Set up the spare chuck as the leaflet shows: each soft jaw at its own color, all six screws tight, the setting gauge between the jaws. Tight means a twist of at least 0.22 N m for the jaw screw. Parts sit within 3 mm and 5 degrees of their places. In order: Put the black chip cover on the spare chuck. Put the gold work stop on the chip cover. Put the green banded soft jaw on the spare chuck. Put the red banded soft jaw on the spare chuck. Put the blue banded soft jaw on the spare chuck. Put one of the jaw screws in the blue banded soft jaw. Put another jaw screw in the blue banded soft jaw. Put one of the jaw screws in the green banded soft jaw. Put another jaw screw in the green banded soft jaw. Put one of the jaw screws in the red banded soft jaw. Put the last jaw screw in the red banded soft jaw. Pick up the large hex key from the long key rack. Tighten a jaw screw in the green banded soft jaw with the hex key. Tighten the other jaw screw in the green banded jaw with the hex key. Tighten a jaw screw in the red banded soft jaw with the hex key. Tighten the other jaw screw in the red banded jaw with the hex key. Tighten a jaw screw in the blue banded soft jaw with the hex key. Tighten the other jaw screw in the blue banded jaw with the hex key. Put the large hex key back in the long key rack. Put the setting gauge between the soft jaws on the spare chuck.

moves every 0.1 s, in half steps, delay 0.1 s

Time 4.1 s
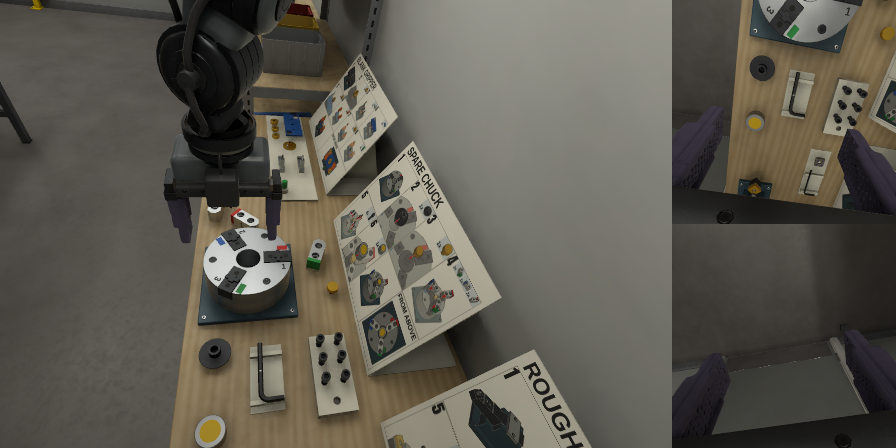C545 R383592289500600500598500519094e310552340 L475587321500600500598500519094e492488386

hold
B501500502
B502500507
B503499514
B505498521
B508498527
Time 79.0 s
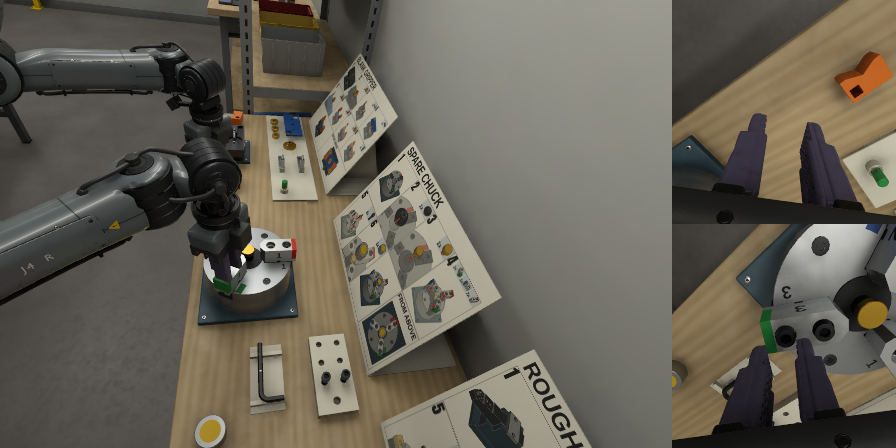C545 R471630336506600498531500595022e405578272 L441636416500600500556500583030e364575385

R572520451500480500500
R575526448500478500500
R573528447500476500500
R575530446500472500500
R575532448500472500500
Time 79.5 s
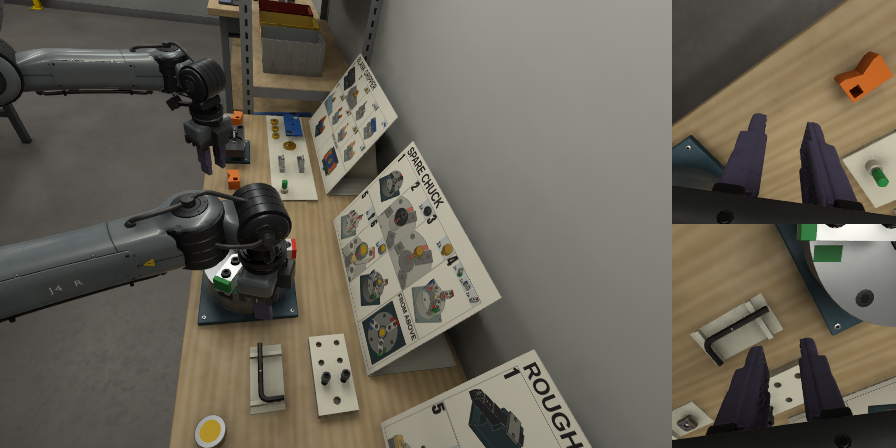C545 R493639320505600500506500600027e408578280 L441636417500600500556500583030e364575385

R575532448499472499500
R575534448500474497500
R572534448501478499500
R566532454500480500500
R554526464499486499500
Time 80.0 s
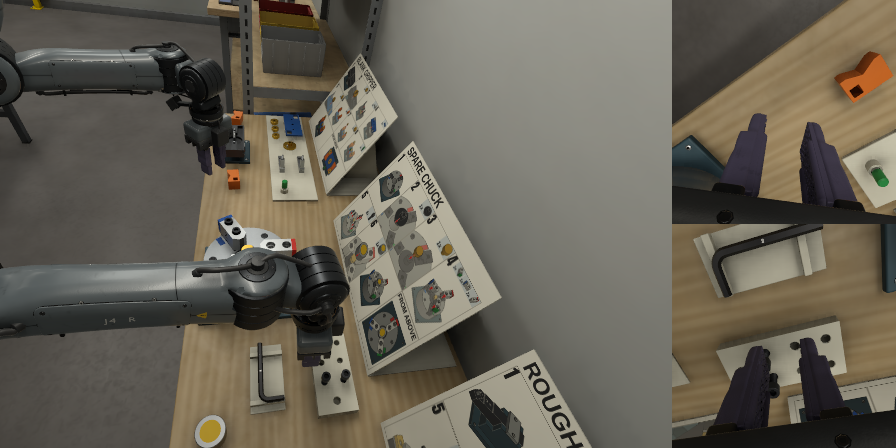C545 R511647308505600501485500599027e422575283 L441636417500600500556500583030e364575385

R538518474500492497500
R518510487
hold
hold
R499514499
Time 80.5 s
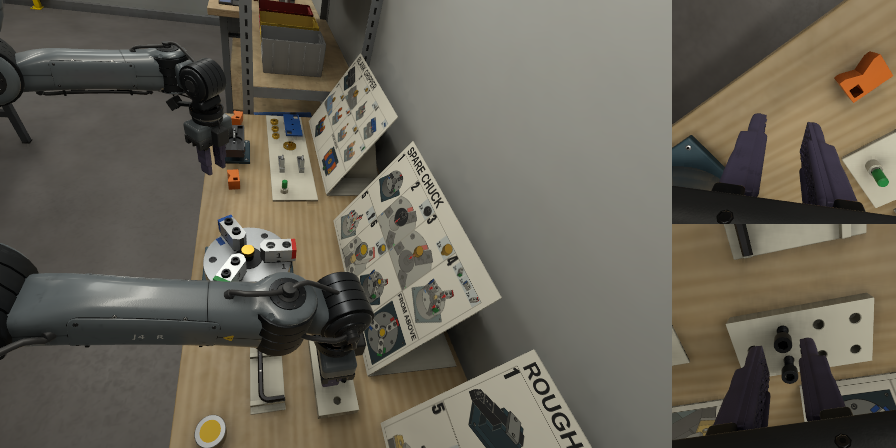C545 R516650304506600501481500598027e427574282 L441636417500600500556500583030e364575385

R500526497
R500524500
R500516500500500500473
R500508500
R500504500
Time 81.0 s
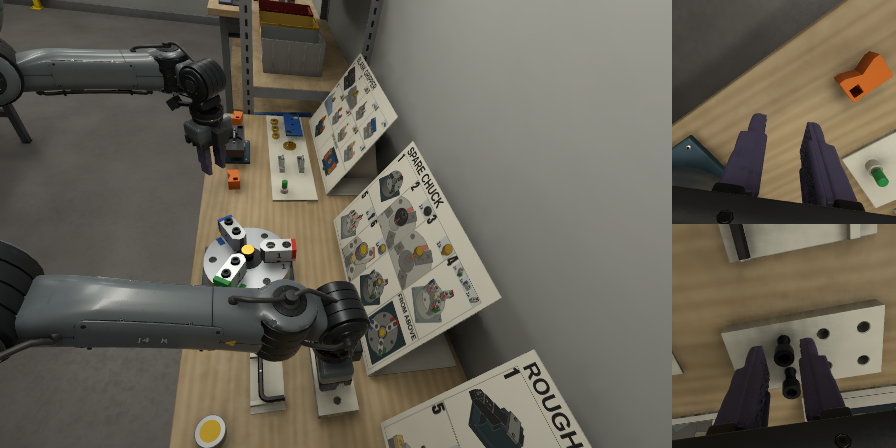C545 R516655304506600501481500598027e428574283 L441636416500600500556500583030e364575385

hold
hold
hold
hold
hold
R500480500
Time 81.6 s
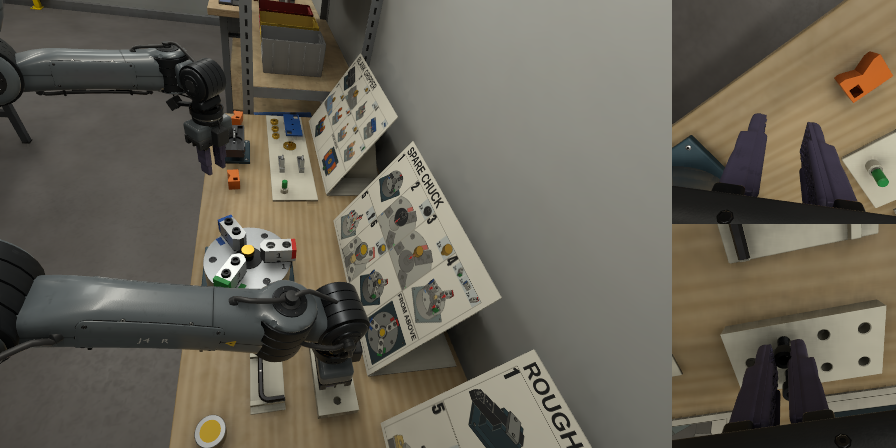C545 R516655304506600501481500598013e429574283 L441636417500600500556500583030e364575385

R499458501
R491446517499504501500
R480442534499506501500
R467442556500512500500
R457448571500518500500
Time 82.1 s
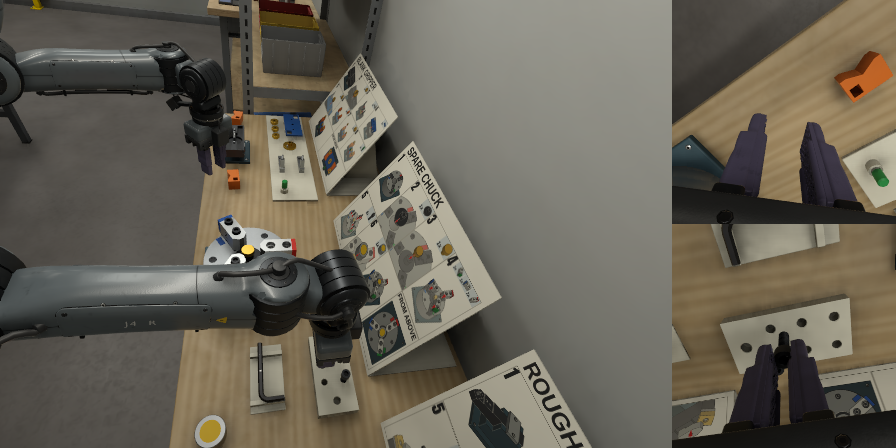C545 R510639313507600500489500599013e422575284 L441636416500600500556500583030e364575385

R452454581501522501500
R452458581501526501500
R453460583500528500500
R452464584499528501500
R450466585500526500500
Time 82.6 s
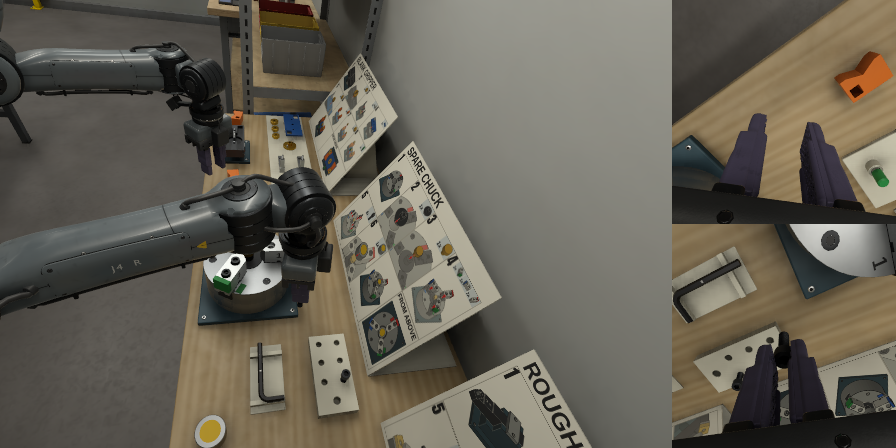C545 R498629334506600499512501599013e419576286 L441636416500600500556500583030e364575385

R449468587500526500500
R449472587501524501500
R453478583501520501500
R461490565500514500500
R472500544500508500500
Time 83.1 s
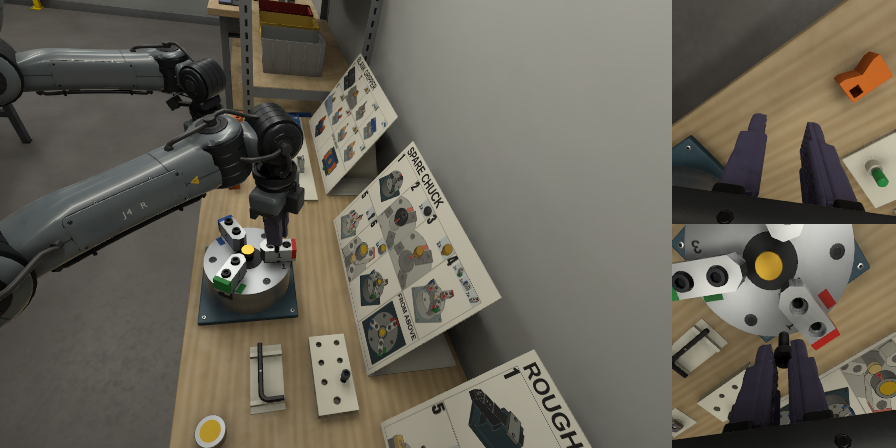C545 R484623358506600497533500595013e422575291 L441636417500600500556500583030e364575385

R488502522
R497500508
hold
hold
R500508500
R500516500
